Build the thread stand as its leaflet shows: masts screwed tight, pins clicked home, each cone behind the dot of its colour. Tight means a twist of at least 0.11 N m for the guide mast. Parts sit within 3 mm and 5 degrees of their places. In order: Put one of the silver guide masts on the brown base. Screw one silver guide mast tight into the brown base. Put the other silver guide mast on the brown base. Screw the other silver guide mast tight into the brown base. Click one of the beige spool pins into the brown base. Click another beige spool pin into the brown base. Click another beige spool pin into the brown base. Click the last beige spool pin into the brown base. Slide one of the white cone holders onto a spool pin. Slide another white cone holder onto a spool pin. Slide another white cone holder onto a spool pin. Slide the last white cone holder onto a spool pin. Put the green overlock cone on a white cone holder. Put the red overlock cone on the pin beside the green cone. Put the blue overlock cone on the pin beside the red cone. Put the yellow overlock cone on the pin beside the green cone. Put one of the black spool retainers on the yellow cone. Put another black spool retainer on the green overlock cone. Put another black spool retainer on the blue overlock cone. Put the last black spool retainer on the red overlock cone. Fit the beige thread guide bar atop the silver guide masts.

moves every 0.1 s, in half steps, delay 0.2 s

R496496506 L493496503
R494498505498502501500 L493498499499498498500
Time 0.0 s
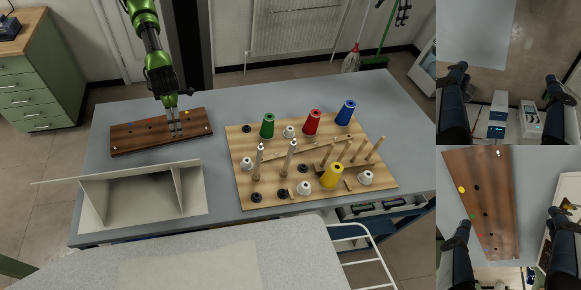C553 R455673413500600500522500402126t500425646i512574647m488574647e432586473 L667635512500600500478500598126t500575645i512426647m488426647e593570535

R487502501495506502500t500501500i500499500m500499500 L495498489498498495500
R482508499494510505500 L496500477496496491500
R478510495492514506500 L498498466494494487500
R474512492490518507500t500503501i500498501m500498501 L497498460493492485500
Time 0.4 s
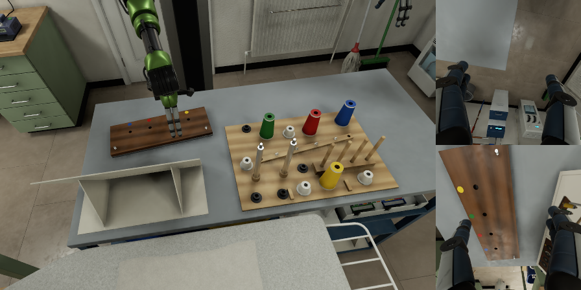C553 R454674412499600499519499402126t500426646i512573647m488573647e432589474 L667635510502600499477501597126t500575645i512426647m488426647e593571534

R473514490488520508500t500501500i500499500m500499500 L495498452493490484500
R470516492484522509500t500502501i500498501m500498501 L494500448490490483500
R469518490485524511500t500505502i500496501m500496501 L493498442488488479500
R464520492483528512500t500501500i500499500m500499500 L492498435486486478500
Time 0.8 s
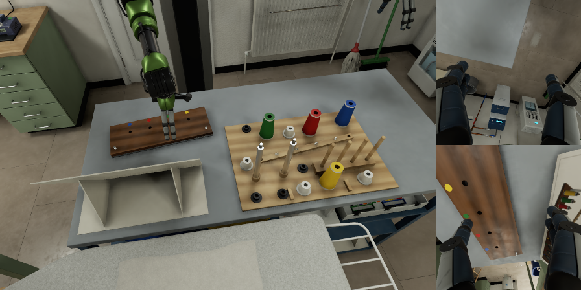C553 R449677409493599492507492401126t500428646i512571647m488571647e430591475 L668635501512599495472509595126t500575645i512426647m488426647e591571531

R460520490483532512500t500505501i500497501m500497501 L490496430485484476500
R456520489481536511500t500499500i500501500m500501500 L487496424483482477500
R452520491479538512500t500507502i500495501m500495501 L486494416482482475500
R450516492479540512500t500498499i500502499m500502499 L481494414480480476500
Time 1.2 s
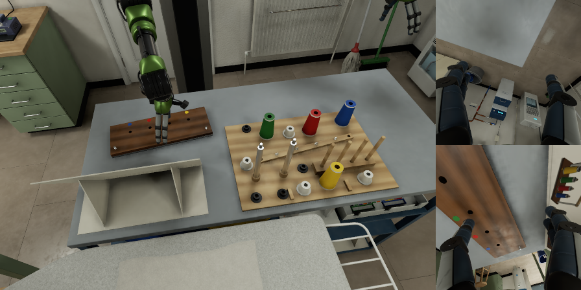C553 R443680407484597484489482402121t500431647i512569648m488569648e427597478 L667635488526596488465521591126t500575645i512426647m488426647e587576528

R451512498479540512500t500506501i500496501m500496501 L476492414479478479500
R450506501479542512500t500497497i500500498m500500498 L473488416477478480500
R452502505481542511500t500502500i500497500m500497500 L469488417476478480500
R451500507480544509500t500510502i500491502m500491502 L465488419476478482500
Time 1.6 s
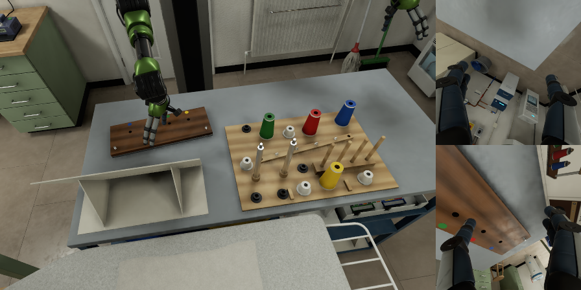C553 R436683406474594479471471409114t500435648i512566648m488566648e424605483 L665634475538591483458534584126t500575645i512426647m488426647e582580523

R451500509482544508500t500500499i500501500m500501500 L463486420476476482500
R452500511482544508500t500504500i500497500m500497500 L462486421475476485500
R453500513482544508500t500496498i500503498m500503498 L457484421474474487500
R455500516481544506500t500498498i500500498m500500498 L453486427475474489500
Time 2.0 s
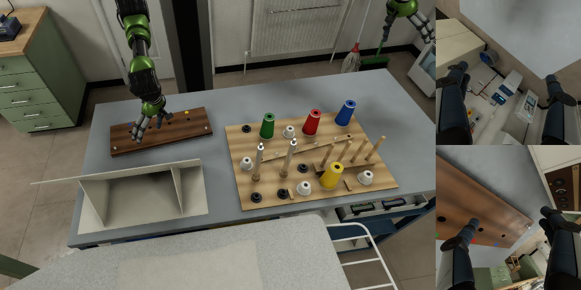C553 R428683406463590477452460422109t500437647i512563648m488563648e420611489 L660632461550583477452549573126t500575645i512426647m488426647e576584519

R456500518482546504500t500502500i500500499m500500499 L451486430473474490500
R459498521482546504500t500511501i500493501m500493501 L449488436474476492500
R460498523484546503500t500502500i500498500m500498500 L447484436473476495500
R461498525484546503500t500504500i500495500m500495500 L442486436474476496500
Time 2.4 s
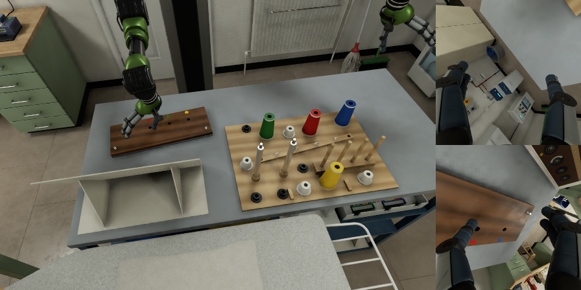C553 R420683409454586479433451444101t500442647i512560648m488560648e417617495 L652630447560576474445563555126t500575645i512426647m488426647e571587516

R461500526485546500500t500498499i500501499m500501499 L440486437474474496500
R463500530485546500500t500504500i500498500m500498500 L435488440473474499500
R467500533484546499500t500497499i500501499m500501499 L432488443474474501500
R469498534484546499500t500500499i500499500m500499500 L428490447475474503500
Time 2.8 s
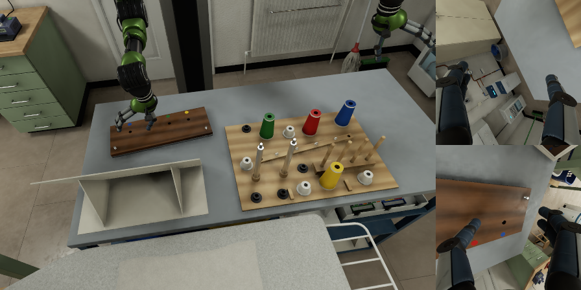C553 R414683413448584485422446469098t500443646i512558647m488558647e414621501 L643628436565571472439570536126t500575645i512426647m488426647e565590513

R470500536485546496500t500498499i500501499m500501499 L424488449476474505500
R471500537485546496500t500501500i500499500m500499500 L421488452475474507500
R474500540487546495500 L419490453476474509500
R477498541486546493500t500503500i500498500m500498500 L418492456476474511500
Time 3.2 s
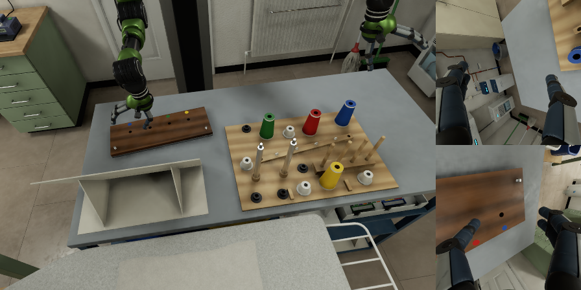C553 R409683419447584491416446495099t500442646i512558647m488558647e412626508 L631627427567569473433572516126t500575645i512426647m488426647e558593511

R478498543486546493500t500506501i500496501m500496501 L417494459477476513500
R482500541485546491500t500502500i500498500m500498500 L413496463478476514500
R483498541487546491500t500506500i500494500m500494500 L412494466478476514500
R485498540487546491500t500500499i500499500m500499500 L406492468477476517500
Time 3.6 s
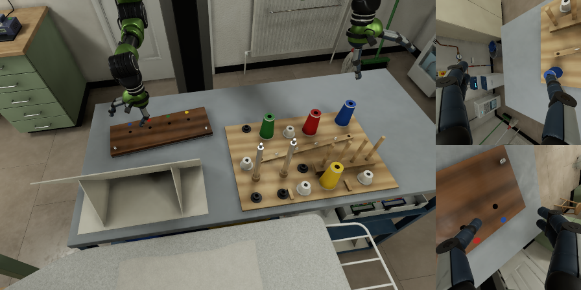C553 R406683426449586498416451522092t500446646i512555647m488555647e410629516 L617626420566570473427568497126t500575645i512426647m488426647e552596509

R488498541486546489500t500506500i500496500m500496500 L403494472480476518500
R490500540486544489500t500498500i500499500m500499500 L401494475481476522500
R491498539487544486500t500499500i500500499m500500499 L398494474481476522500
R494498540487544486500i500499500m500499500 L395496478482476524500
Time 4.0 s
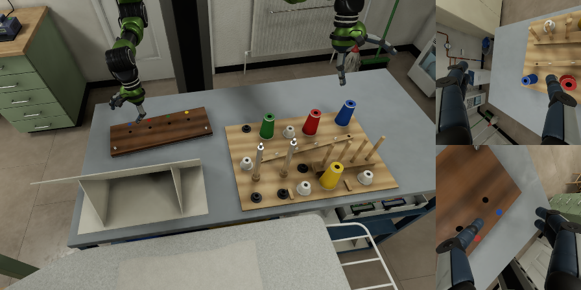C553 R404683432455589504421458544085t500450646i512552647m488552647e408632524 L603625415563573474422560480126t500575645i512426647m488426647e546599508

R496496539486544484500 L393498478483478525500
R500496538486544484500t500502500i500498500m500498500 L392498481484478527500
R502498539487542482500t500506500i500495500m500495500 L390500484486480528500
R504500538487542482500t500502500i500498500m500498500 L388500490487480530500
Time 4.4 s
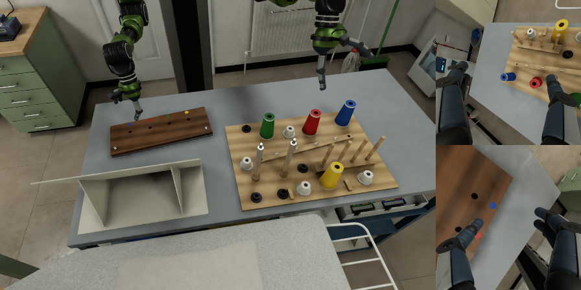C553 R404682439466594507433470568085t500448646i512551647m488551647e407634532 L584625410555580475418544463126t500575645i512426647m488426647e540602508

R506500537486542480500t500508500i500493500m500493500 L386498491487480530500
R507498534486540480500t500500499i500499500m500499500 L389498493490482531500
R508498532489538481500t500500499i500499500m500499500 L394498498492484530500
R506498528489534481500t500498500 L399494500494486529500
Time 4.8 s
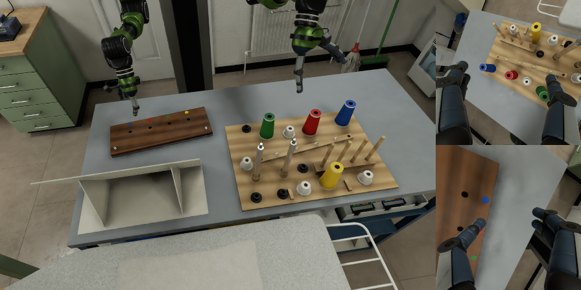C553 R405683444478597507449483584076t500453645i512546647m488546647e406636540 L565625408543586475417527451126t500575645i512426647m488426647e534605508

R505498524490532483500 L405494504495486528500
R504498523490528483500 L412494505496488526500
R506500522491526484500t500501500i500499500m500499500 L419496506497488523500
R508498518492524486500 L428496506497490521500
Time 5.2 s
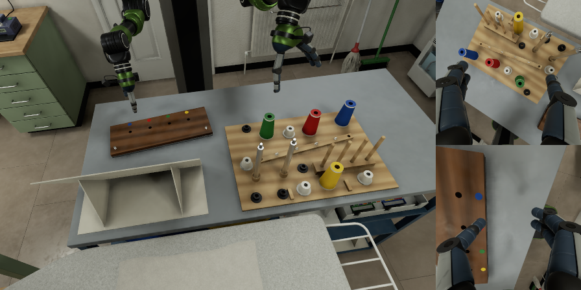C553 R406682448490599504464492593077t500452646i512547647m488547647e406636547 L549625409531592475418513444126t500575645i512426647m488426647e529607509

R507498516492520488500 L435496508498492521500
R506494513492518488500t500501500 L444496508499494518500
R505492511495514489500 L451496507500496515500
R504492509497510493500 L466496507
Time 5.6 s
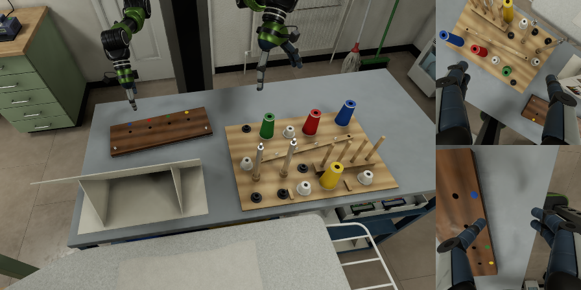C553 R407682450497600501474498596076t500453645i512546647m488546647e406637553 L539625409523594475420504440126t500575645i512426647m488426647e526609510

R502494505498506496500 L482498504500498504500
R500498504 L493498503
hold
hold
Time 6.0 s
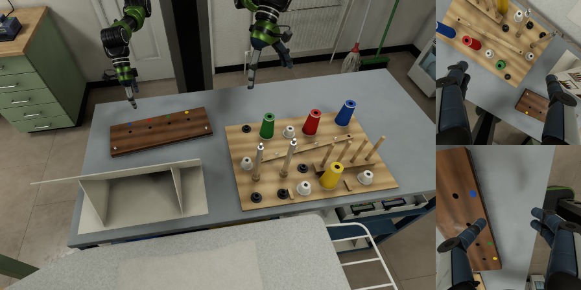C553 R408681451500600500478500598076t500453645i512546647m488546647e406637554 L534624410520595476421501439126t500575645i512426647m488426647e524609511

hold
hold
hold
L500498504
R500498504
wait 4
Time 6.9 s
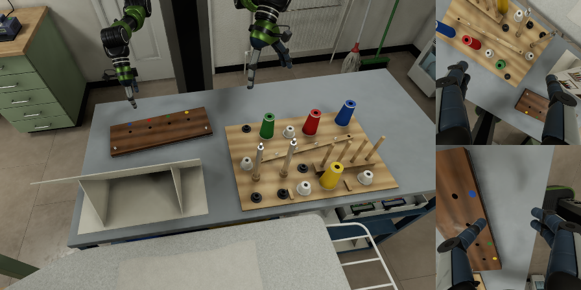C553 R408681451500600500478500598076t500453645i512546647m488546647e406637555 L534624410520595476421501439126t500575645i512426647m488426647e524610511

B504503500
B513510500
L503498501 B525520499
B536528499
B544534499
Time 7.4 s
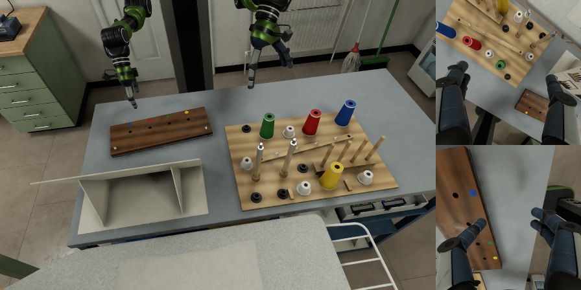C553 R411681448501600499478501598076t500453645i512546647m488546647e410637550 L537623407520595475421501439126t500575645i512426647m488426647e529609507

B547537500
B546537499
B540532499
L492490512498500501500 B530524499
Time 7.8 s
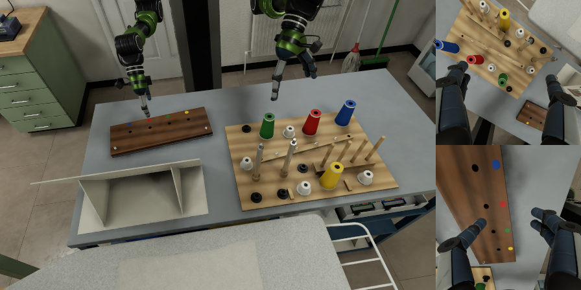C553 R429682434500600500478500598076t500453645i512546647m488546647e429637536 L556625392519595476421501439126t500575645i512426647m488426647e547609492

B518514500
hold
L488494508
hold
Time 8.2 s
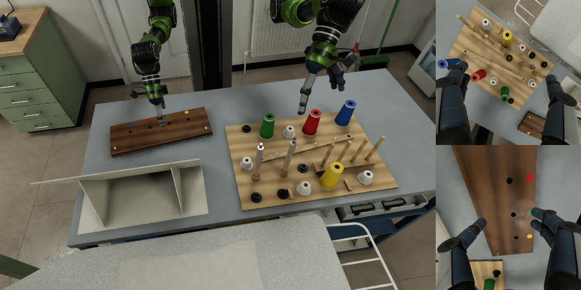C553 R440681425500600500479500598076t500453645i512546647m488546647e437636529 L567625383519595476421500439126t500575645i512426647m488426647e556610485

hold
hold
hold
hold
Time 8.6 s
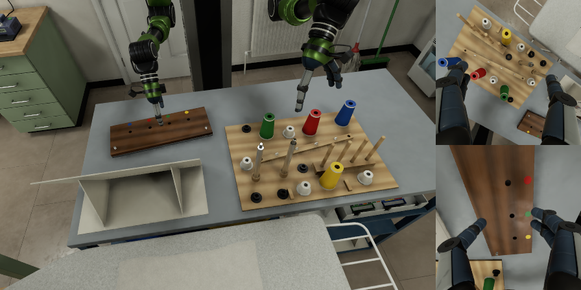C553 R438681426500600500479500598076t500453645i512546647m488546647e437637529 L564624384519595475421500439126t500575645i512426647m488426647e556610485

hold
hold
hold
hold
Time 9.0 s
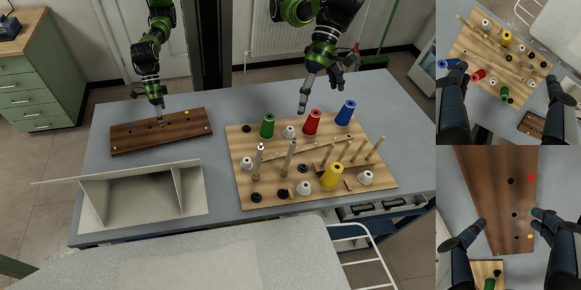C553 R439681425500600500479500598076t500453645i512546647m488546647e437637529 L565624384519595476421500439126t500575645i512426647m488426647e556610485

hold
hold
L497504497501496502500t500498501i500501501m500501501
L491510495502492504500t500493503i500505502m500505502
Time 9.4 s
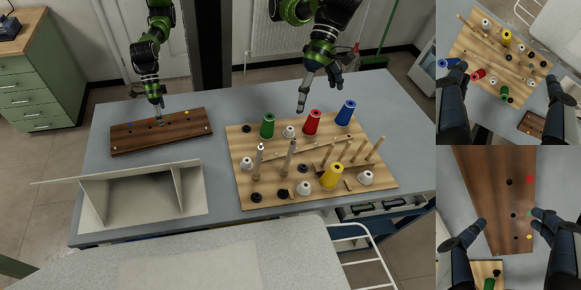C553 R438681426500600500479500598076t500453645i512546647m488546647e437637529 L565624384519595476421500439126t500575645i512426647m488426647e556610485

L486518489505484506500t500495500i500505500m500505500
L483524486507480510500t500493499i500508499m500508499
L481530478508476512500t500493498i500509499m500509499
L478536477510472513500t500495501i500503501m500503501
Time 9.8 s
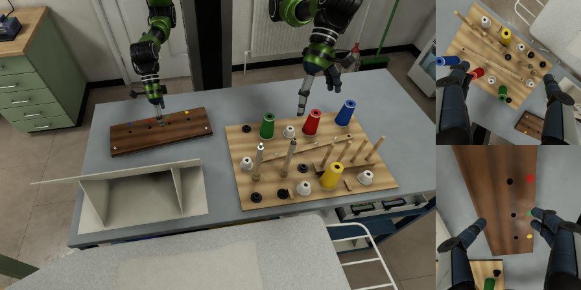C553 R439681426500600500479500598076t500453645i512546647m488546647e437637529 L563627382517596479425499434119t500569647i512432647m488432647e555609484

L478538475510470513500t500499500i500501500m500501500
L475536474510470513500t500492499i500508499m500508499
L473536475508470514500t500491499i500509499m500509499
L473536475508470514500t500490499i500510499m500510499
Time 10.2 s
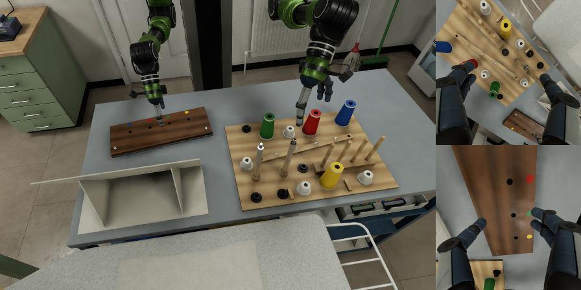C553 R439681426500600500479500598076t500453645i512546647m488546647e437637529 L560632378513598487436498424110t500564646i512437648m488437648e553605480

L476536476508470514500t500489500i500511500m500511500
L478536475508472514500t500494500i500505500m500505500
L478534475508474512500t500484499i500512500m500512500
L478532477508476512500t500495500i500506500m500506500
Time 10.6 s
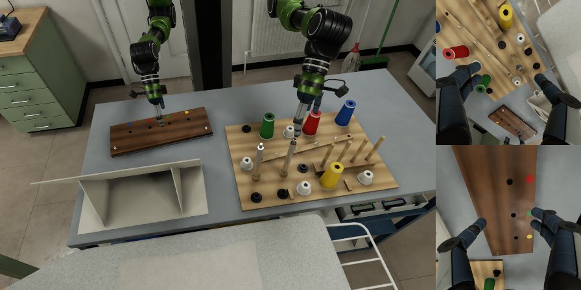C553 R439681426500600500479500598076t500453645i512546647m488546647e437637529 L555640373506600495452499413082t500550646i512451647m488451647e552601476

L481526482506478508500t500495500
L485518487503482507500t500497500i500505500m500505500
L491512495i500505500m500505500
Lt500498500i500502500m500502500
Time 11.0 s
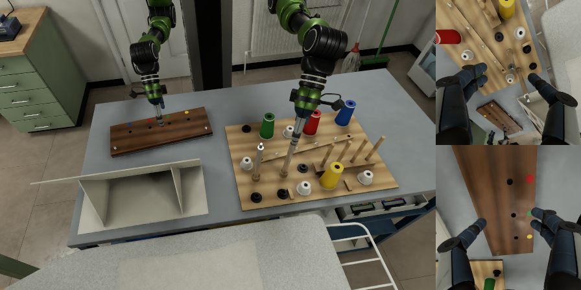C553 R439681426500600500479500598076t500453645i512546647m488546647e437637529 L552645369501600500463500407068t500542645i512457647m488457647e551596472

Lt500492499i500505499m500505499
L500498504500500500500t500499500i500501500m500501500
Li500501500m500501500
hold
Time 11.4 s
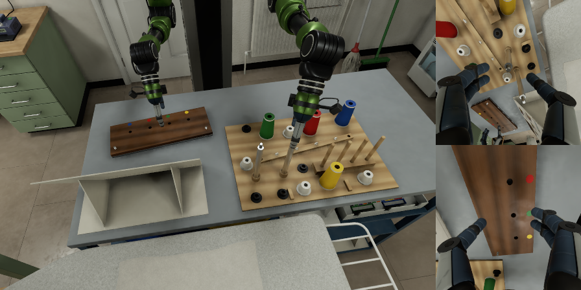C553 R439681426500600500479500598076t500453645i512546647m488546647e437637529 L551646369500600500465500406058t500537645i512462646m488462646e551595472

L501504502t500500501i500502500m500502500
L501514502t500499500
L501526502t500498500
L501538502t500491499i500506500m500506500
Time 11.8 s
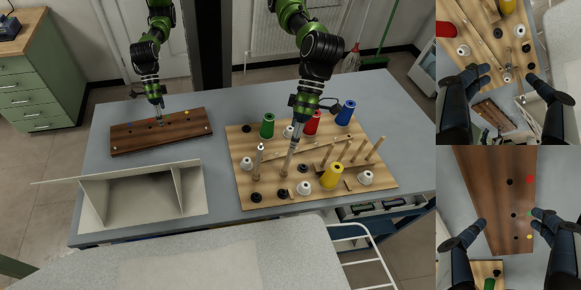C553 R439681426500600500479500598076t500453645i512546647m488546647e437637529 L551646369500600500465500406058t500538646i512463646m488463646e551595472

L501546502t500495500i500505500m500505500
L501552502t500496500
L499554503t500490498i500509499m500509499
L501556502t500498500i500501500m500501500
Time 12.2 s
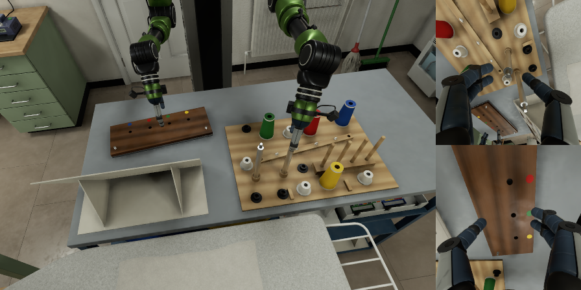C553 R439681426500600500479500598076t500453645i512546647m488546647e437637529 L551655369500600500465500406047t500532645i512468646m488468646e551595472

L501552502500500500500t500493499i500506499m500506499
L501544502t500502501i500501500m500501500
L501528502
L499516503i500499501m500499501
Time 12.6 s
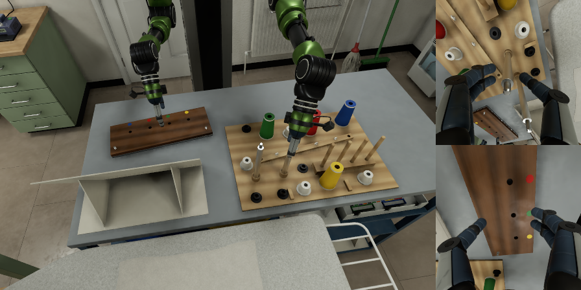C553 R439681426500600500479500598076t500453645i512546647m488546647e437637529 L551663368500600501465501406037t500527645i512473646m488473646e551592470

hold
hold
L500496504
Lt500496500i500504500m500504500
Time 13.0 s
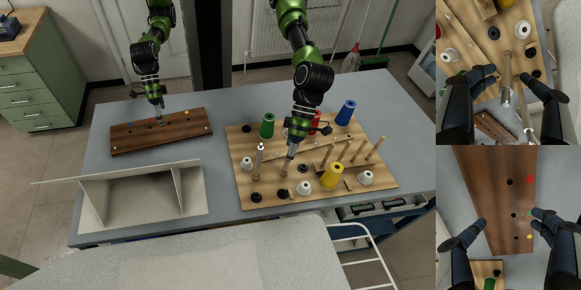C553 R439681426500600500479500598076t500453645i512546647m488546647e437637529 L551665368500600500465500406040t500529645i512472647m488472647e551591469

Li500505500m500505500
Lt500495500i500505500m500505500
Lt500496500i500505500m500505500
Lt500496500i500505500m500505500
Lt500496500i500505500m500505500
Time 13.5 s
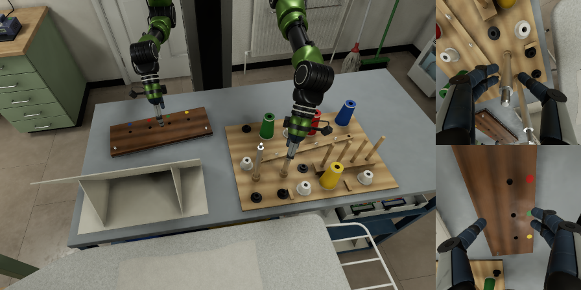C553 R439681426500600500479500598076t500453645i512546647m488546647e437637529 L551665368500600500465500406028t500523645i512478647m488478647e551591469

Lt500496500i500505500m500505500
Lt500496500i500505500m500505500
Lt500496500i500505500m500505500
Lt500496500i500505500m500505500
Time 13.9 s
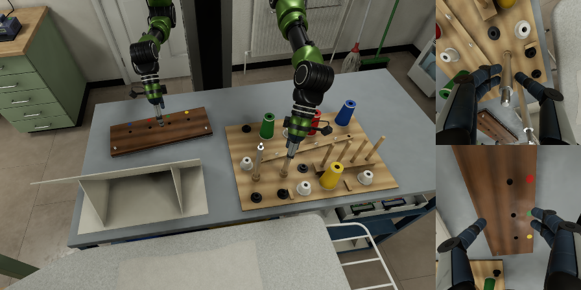C553 R439681426500600500479500598076t500453645i512546647m488546647e437637529 L551665368500600500465500406018t500518645i512483647m488483647e551591469

Lt500496500i500505500m500505500
Lt500496500i500506500m500505500
Lt500501500i500506500m500506500
Lt500495498i500504498m500504498
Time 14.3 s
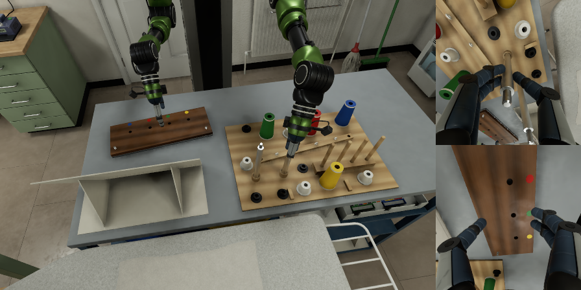C553 R439681426500600500479500598076t500453645i512546647m488546647e437637529 L551665368500600500465500406010t500515646i512488647m488487647e551591469

Lt500486494i500509495m500510495
Lt500477489i500514493m500514493
Lt500477488i500516492m500516492
Lt500479489i500517492m500517492
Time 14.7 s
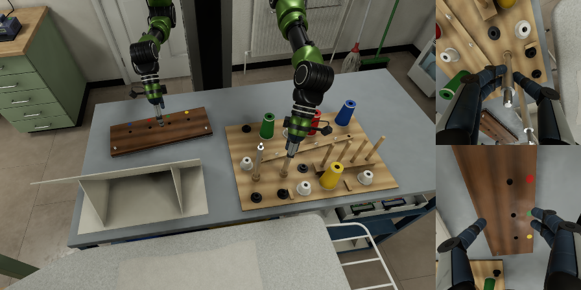C553 R439681426500600500479500598076t500453645i512546647m488546647e437637529 L551665368500600500465500406006t500513644i512489646m488489646e551591469

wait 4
L500494504
hold
hold
hold
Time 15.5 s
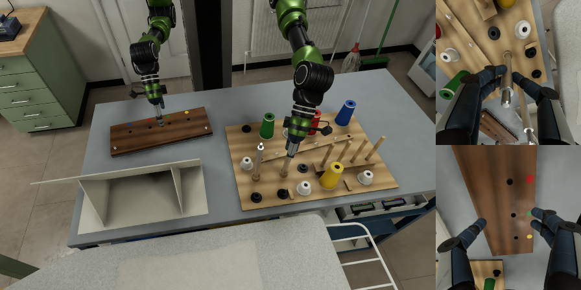C553 R439681426500600500479500598076t500453645i512546647m488546647e437637529 L551665368500600500465500406006t500513644i512490646m488490646e551591470

hold
L500492504
R501500502e499488498 L500484504e500480496
Re500476500 L500474504e500468496
Re500464500 L500464504e502456495
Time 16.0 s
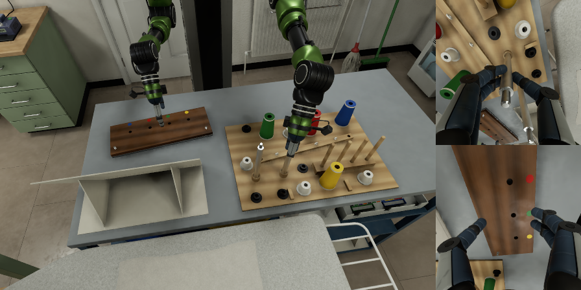C553 R439681426500600500479500598076t500453645i512546647m488546647e437636529 L551664368500600501465501406006t500513644i512490646m488490646e551591470

R500502504e500458500 L500456504e500452496
Re500454500 L501450506e500448496
R499500503e499452498 L500448504e500444496
Re501452497 L501450506e502442495
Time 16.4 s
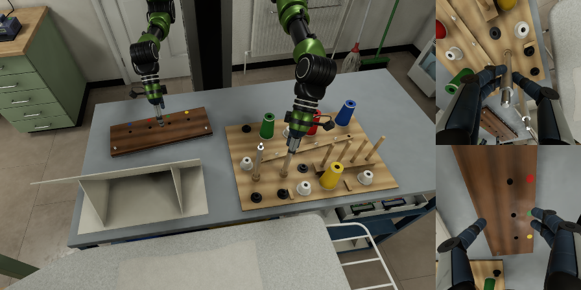C553 R439682426500600500479500598076t500453645i512546647m488546647e437630530 L551658368500600500465500406006t500512644i512489646m488489646e551585470

R501498502e500454496 L500452504e502446495
R501496502e500460496 L500456504e502450495
Re500468496 L500464504e500458496
L500474504e502468495
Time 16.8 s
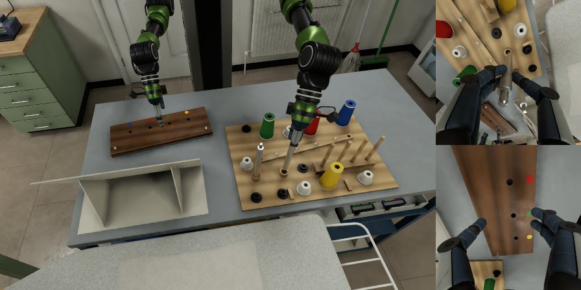C553 R439682426500600500479500598076t500453645i512546647m488546647e437622530 L551650368500600500465500406006t500512644i512489646m488489646e551577470

hold
L502490504
hold
hold
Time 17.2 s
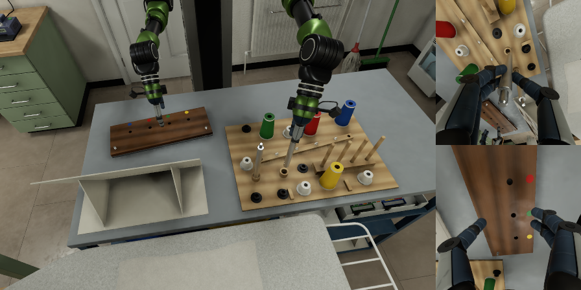C553 R439682426500600500479500598076t500453645i512546647m488546647e437619530 L551647368500600500465500406006t500512644i512489646m488489646e551574470

R501500502 L492496510
L482498519500502500500
R503504501 L469500529500504500500
R503506503 L462500533500506500500t500481491
R503508503 L455502540502506499500
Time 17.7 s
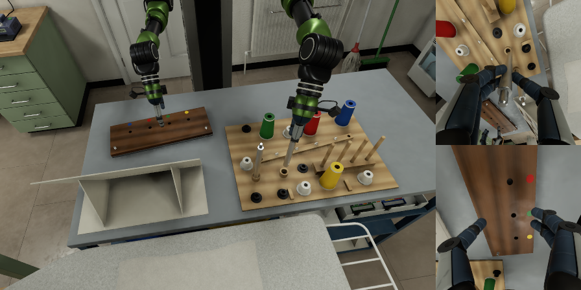C553 R439682426500600500479500598076t500453645i512546647m488546647e437619529 L549647370500600500464500407006t500512644i512489646m488489646e550578472

R503510503 L450502545502506499500
R504512500 L442504551502508499500
R504514500 L435504554502510499500
R504514500 L431506556502510499500
